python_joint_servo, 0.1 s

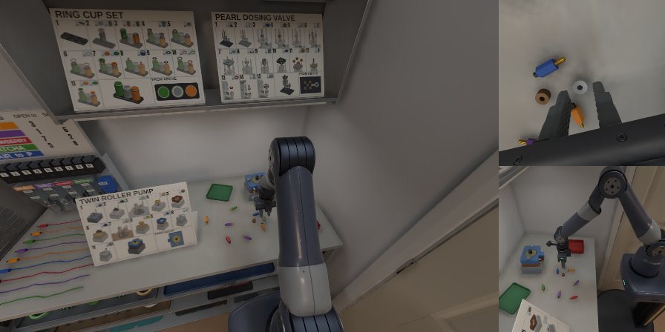R joints 6 51 88 0 41 -7, 518 -50 44, -1 0 -100, 2 -100 0, 29. Torso joints 586. Base. Camera 26 136 774, 77 -16 -62, -20 -98 0
arm.servo_j([0.108, 0.896, 1.532, -0.005, 0.724, -0.121])
arm.gripper.move(0.029)
torso.move(0.586)
base.move(0.000, 0.000, 0.000)

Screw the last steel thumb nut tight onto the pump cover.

arm.servo_j([0.107, 0.905, 1.531, -0.005, 0.718, -0.118])
